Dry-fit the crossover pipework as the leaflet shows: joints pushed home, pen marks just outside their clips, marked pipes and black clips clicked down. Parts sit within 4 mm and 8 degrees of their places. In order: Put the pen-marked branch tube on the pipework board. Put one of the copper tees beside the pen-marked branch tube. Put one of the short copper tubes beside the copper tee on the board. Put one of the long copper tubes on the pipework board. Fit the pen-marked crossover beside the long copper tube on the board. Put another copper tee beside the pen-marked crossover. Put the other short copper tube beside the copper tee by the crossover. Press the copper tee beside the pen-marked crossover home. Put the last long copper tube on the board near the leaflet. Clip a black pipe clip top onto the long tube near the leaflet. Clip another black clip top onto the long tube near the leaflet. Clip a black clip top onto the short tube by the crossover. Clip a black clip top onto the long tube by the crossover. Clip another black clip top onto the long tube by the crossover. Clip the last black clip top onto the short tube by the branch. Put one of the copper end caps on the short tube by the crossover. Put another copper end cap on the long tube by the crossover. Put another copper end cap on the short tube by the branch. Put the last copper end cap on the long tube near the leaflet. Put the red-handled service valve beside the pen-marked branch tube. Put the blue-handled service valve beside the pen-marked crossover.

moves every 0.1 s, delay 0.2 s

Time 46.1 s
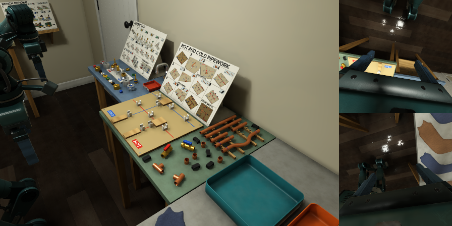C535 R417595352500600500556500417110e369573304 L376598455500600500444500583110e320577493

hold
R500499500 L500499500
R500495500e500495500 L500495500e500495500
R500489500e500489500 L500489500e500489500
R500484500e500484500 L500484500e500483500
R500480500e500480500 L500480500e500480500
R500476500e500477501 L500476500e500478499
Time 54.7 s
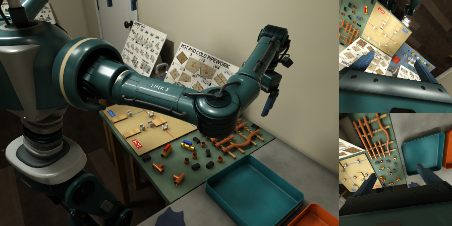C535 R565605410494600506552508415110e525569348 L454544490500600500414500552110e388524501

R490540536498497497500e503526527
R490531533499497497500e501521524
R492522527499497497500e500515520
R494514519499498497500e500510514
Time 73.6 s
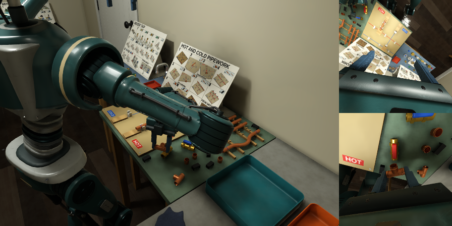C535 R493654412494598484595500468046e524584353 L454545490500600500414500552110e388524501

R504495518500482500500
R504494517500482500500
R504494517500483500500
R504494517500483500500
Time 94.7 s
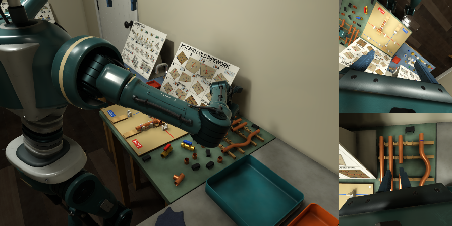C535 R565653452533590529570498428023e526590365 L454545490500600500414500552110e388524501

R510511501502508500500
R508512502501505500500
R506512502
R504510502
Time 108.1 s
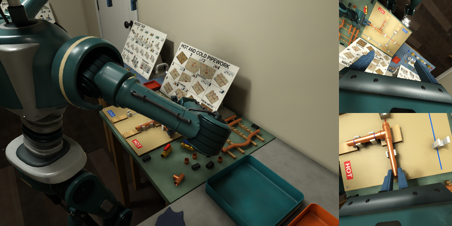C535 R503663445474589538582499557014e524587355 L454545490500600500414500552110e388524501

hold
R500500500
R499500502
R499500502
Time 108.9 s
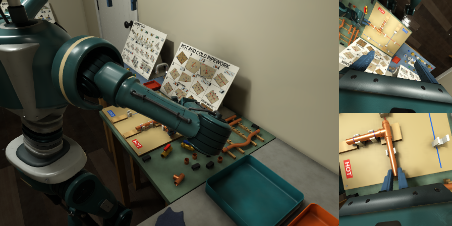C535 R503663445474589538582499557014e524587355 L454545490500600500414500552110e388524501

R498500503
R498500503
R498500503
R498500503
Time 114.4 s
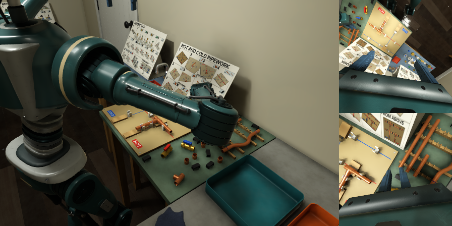C535 R533645445511588545597500475022e525574349 L454545490500600500414500552110e388524501

R521507507500517499500
R522507508500518499500
R522507508500518500500
R522507508500517500500
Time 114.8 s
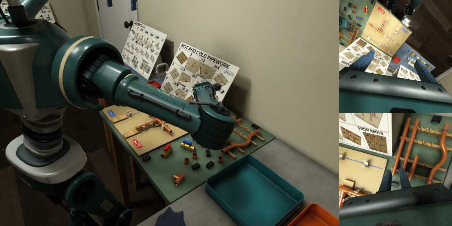C535 R542648448523588541587500451022e525580352 L454545490500600500414500552110e388524501

R522507508500517500500
R521507508500517500500e501514518
R518508507500515499500
R516510506500512499500
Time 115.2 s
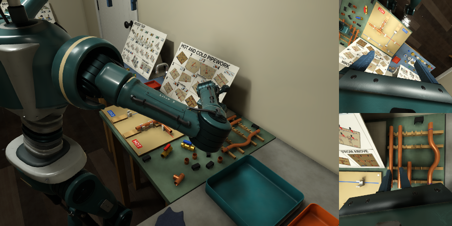C535 R552651452532588534571501430022e525588359 L454545490500600500414500552110e388524501

R513512505500509500500
R511512505500505500500
R509513505500503500500
R506512504
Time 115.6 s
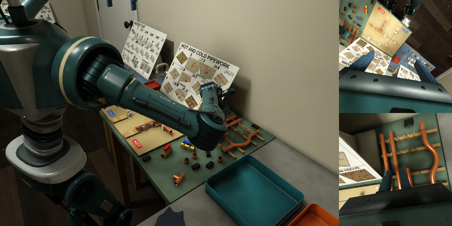C535 R559655455538588527559500419022e525594366 L454545490500600500414500552110e388524501

R504510503
R503507502
R502504502
R501502501
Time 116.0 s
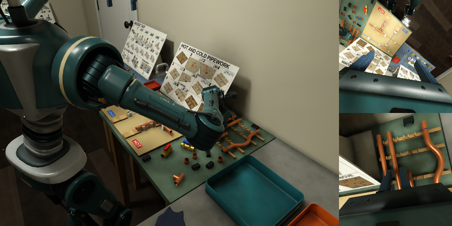C535 R561660456538588527557500418022e524597369 L454545490500600500414500552110e388524501

hold
hold
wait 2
R500501500
R501502500
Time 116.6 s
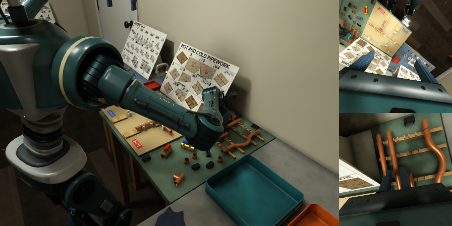C535 R561661457538588527557500418022e524598370 L454545490500600500414500552110e388524501

R502504500
R502505501
R502506501
R502507501
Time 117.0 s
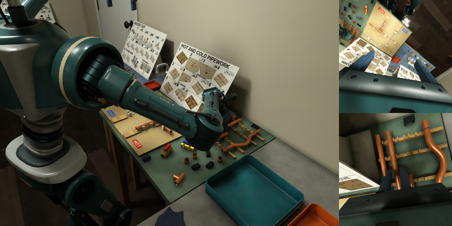C535 R562662457538588527557500418022e523598370 L454545490500600500414500552110e388524501

R502507501
R502506501
R501504501
R501502500
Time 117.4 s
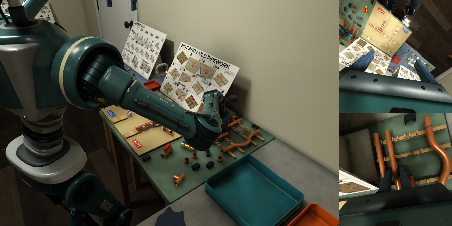C535 R563665457538588527557500418022e523600372 L454545490500600500414500552110e388524501

R501501500
hold
hold
R500500500500500500478
hold
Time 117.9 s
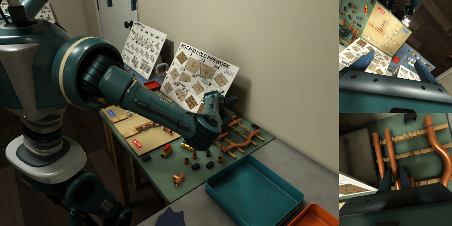C535 R563666457538588527557500418022e523600372 L454545490500600500414500552110e388524501

hold
hold
hold
hold
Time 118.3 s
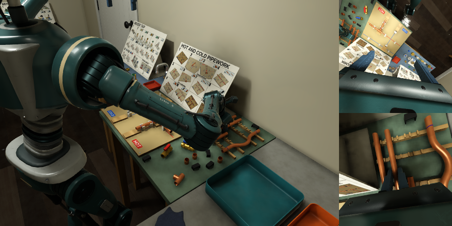C535 R563666457538588527557500418014e523600372 L454545490500600500414500552110e388524501

R500499500
R500497500
R500495500
R500492500
R499488499
R497484498
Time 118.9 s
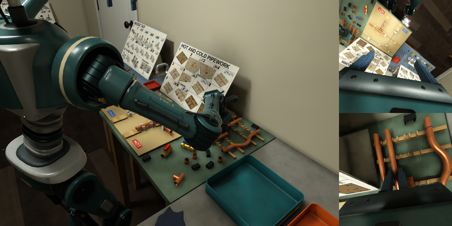C535 R563665457538588527557500418014e523600372 L454545490500600500414500552110e388524501

R494481496
R492479495
R486478492500498500500
R479478490500496500500
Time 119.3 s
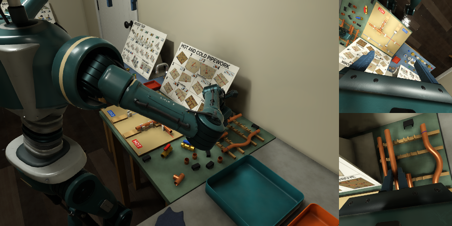C535 R562657456538588527557500418014e524597370 L454545490500600500414500552110e388524501

R470481488500494500500
R463484486500492500500
R456489486499490500500
R452493488499487500500
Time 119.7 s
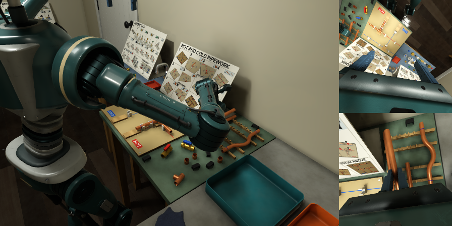C535 R551648451537588530563500422014e525591362 L454545490500600500414500552110e388524501

R454496493500486501500
R458497500500485501500
R462498508500483500500
R466499514500483500500
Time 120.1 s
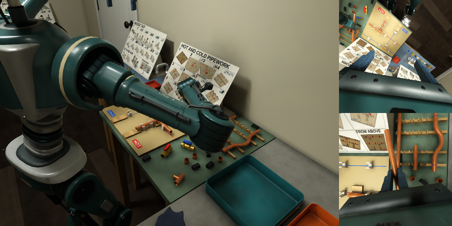C535 R531645447530588536577500436014e525584354 L454545490500600500414500552110e388524501

R470500519500482501500
R472501522500482501500e501513516
R473501523500482500500
R473501523500482500500
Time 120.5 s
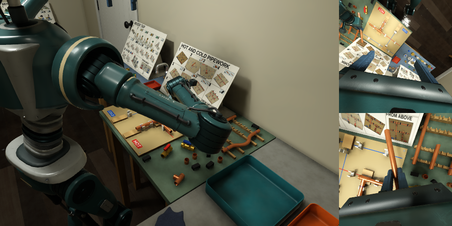C535 R517645453519588542591500458014e524587357 L454545490500600500414500552110e388524501

R473501522500482500500
R473500522501482500500
R473500522501482500500
R473500522500482500500
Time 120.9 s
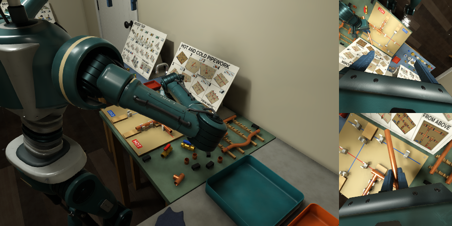C535 R505645463508588546599500484014e524594365 L454545490500600500414500552110e388524501

R473501521500482500500
R473501521500482500500
R472501521500482500500
R472501521500482500500
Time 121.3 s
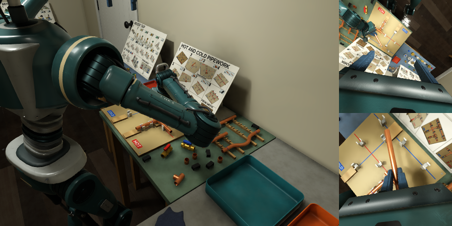C535 R493646473495588547599500512014e523600376 L454545490500600500414500552110e388524501

R472501521500482501500
R473500522500482501500
R474502521501484500500
R476504520501487500500
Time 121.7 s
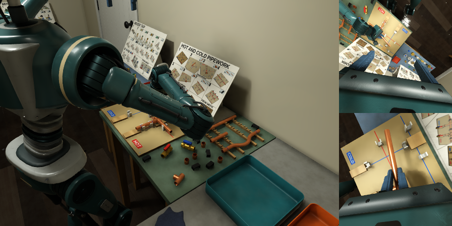C535 R481646482481588543592500539014e521604388 L454545490500600500414500552110e388524501

R479507519500490500500
R483509519500493500500
R486512516500496500500
R489513514
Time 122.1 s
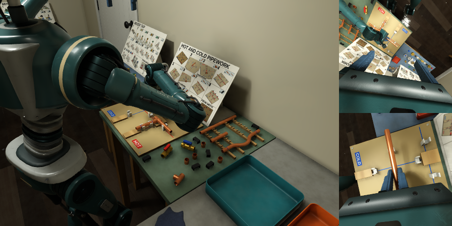C535 R471649491474588539583500555014e517607400 L454545490500600500414500552110e388524501

R493514510
R496514506
R498511503
R499508501
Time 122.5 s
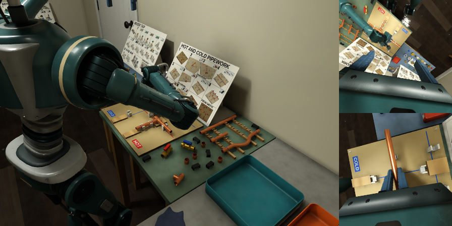C535 R467655496473588538582500557014e512610406 L454545490500600500414500552110e388524501

R500506500
R500504500
hold
hold
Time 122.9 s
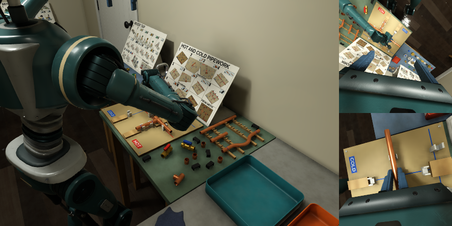C535 R466658496473588539582500557014e511611406 L454545490500600500414500552110e388524501

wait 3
R500501500
hold
R500503500
R500504500
R500504500
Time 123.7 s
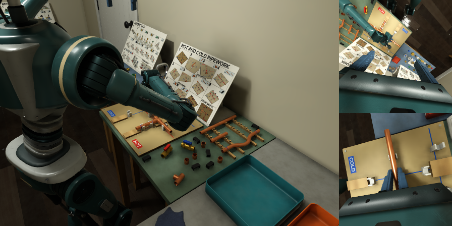C535 R466659496473588539582500557014e510611406 L454545490500600500414500552110e388524501

R500504500500499499500
R500505500
R500504500500500500500
R500504499
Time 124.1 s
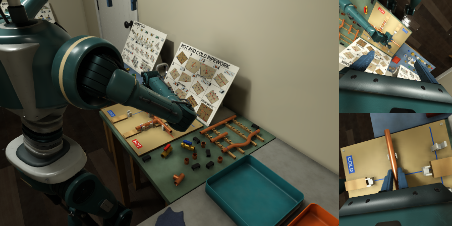C535 R466661497473588538582500557014e510612406 L454545490500600500414500552110e388524501

R501503499
R501503498
R501501498
R502500498
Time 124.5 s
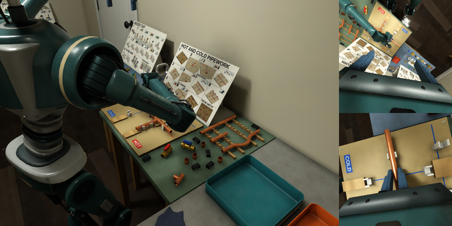C535 R467662496473588538582500557014e510612406 L454545490500600500414500552110e388524501

R502500497
R502500496
R502500497
R502500497
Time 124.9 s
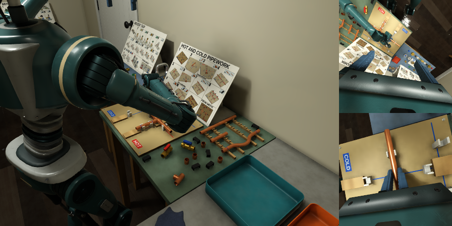C535 R467663495473588538582500557014e510612405 L454545490500600500414500552110e388524501

R502500497
R502500497
R502500497
R502499497
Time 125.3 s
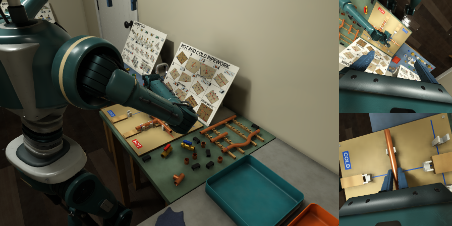C535 R468663494473588538582500557014e511612403 L454545490500600500414500552110e388524501

R502499497
R502499497
R502499498
hold
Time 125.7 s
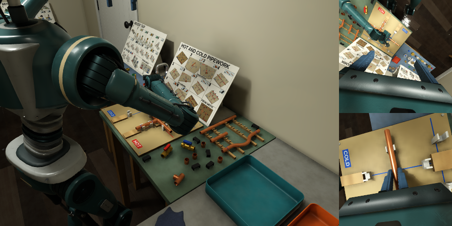C535 R469663493473588538582500557014e512612402 L454545490500600500414500552110e388524501

R501500498
hold
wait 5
R501501499
R501501500
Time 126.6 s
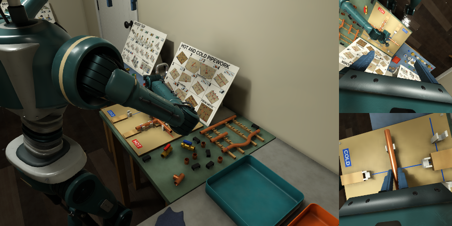C535 R469662492473588539582500557014e512612401 L454545490500600500414500552110e388524501

R500501500
hold
hold
hold
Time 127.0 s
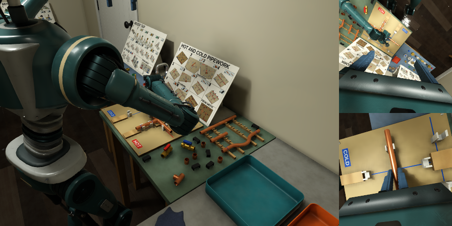C535 R470663492473588539582500557014e512612402 L454545490500600500414500552110e388524501

hold
hold
hold
hold
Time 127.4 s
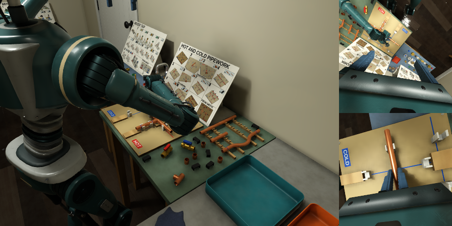C535 R470663492473588538582500558014e512612402 L454545490500600500414500552110e388524501

hold
R500500500500500500515
R500500500500500500508
hold
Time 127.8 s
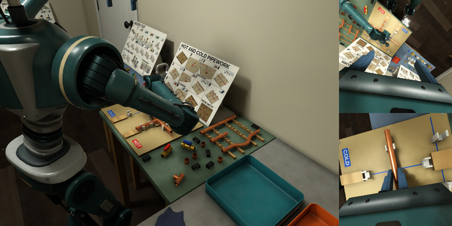C535 R469663492473588538582500557015e512612402 L454545490500600500414500552110e388524501

hold
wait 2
R500498500
R501495499
R502492498
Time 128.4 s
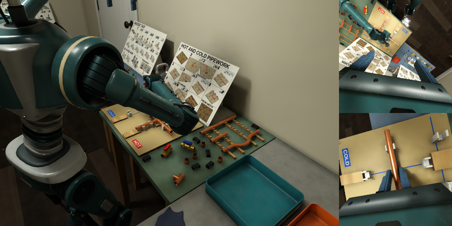C535 R469663492473588538582500558022e512612402 L454545490500600500414500552110e388524501

R502489497e507494499
R504486496
R506484495499502500500
R510484492498504500500
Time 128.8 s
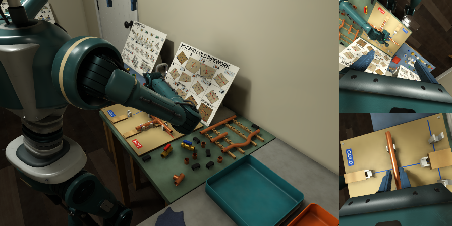C535 R470659491474588539582499557022e514610401 L454545490500600500414500552110e388524501

R516485489498506500500
R522488486497510500500
R528490482496513499500
R532491479495515499500
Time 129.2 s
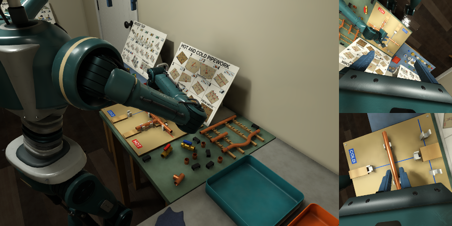C535 R476652487476589538586501551022e517607398 L454545490500600500414500552110e388524501

R534493478494516499500
R535493478494517499500
R536492478494517499504
R536492478494517499500
